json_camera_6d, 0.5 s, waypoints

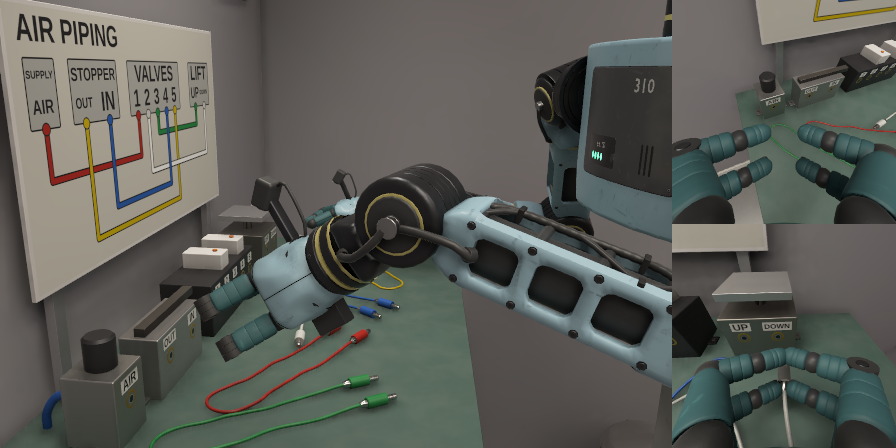R -63 18 1189, -90 35 27, 19 -25 95, 0, tips 19 -4 109, 19 6 110, -19 10 111, -19 -10 110. L -98 92 557, -70 45 56, 52 -22 83, 22, tips 19 19 109, 19 -19 109, -19 -19 109, -19 19 109. Base. Camera 380, 0 -97 -25
{"right": {"position": [-0.063, 0.018, 1.189], "rotation": [-0.395, -0.906, -0.154, 0.193, -0.246, 0.950], "gripper": 0.000, "thumb": [0.019, -0.004, 0.109], "index": [0.019, 0.006, 0.110], "middle": [-0.019, 0.010, 0.111], "ring": [-0.019, -0.010, 0.110]}, "left": {"position": [-0.098, 0.092, 0.557], "rotation": [-0.496, -0.865, 0.081, 0.518, -0.220, 0.827], "gripper": 0.022, "thumb": [0.019, 0.019, 0.109], "index": [0.019, -0.019, 0.109], "middle": [-0.019, -0.019, 0.109], "ring": [-0.019, 0.019, 0.109]}, "base": [0.000, 0.000, 0.000]}

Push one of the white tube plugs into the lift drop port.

{"right": {"position": [-0.078, 0.026, 1.191], "rotation": [-0.400, -0.904, -0.152, 0.196, -0.246, 0.949], "gripper": 0.000, "thumb": [0.019, 0.005, 0.102], "index": [0.019, -0.008, 0.098], "middle": [-0.019, -0.004, 0.099], "ring": [-0.019, 0.005, 0.098]}, "left": {"position": [-0.097, 0.092, 0.557], "rotation": [-0.495, -0.865, 0.081, 0.518, -0.220, 0.826], "gripper": 0.022, "thumb": [0.019, 0.019, 0.109], "index": [0.019, -0.019, 0.109], "middle": [-0.019, -0.019, 0.109], "ring": [-0.019, 0.020, 0.109]}, "base": [0.000, 0.000, 0.000]}
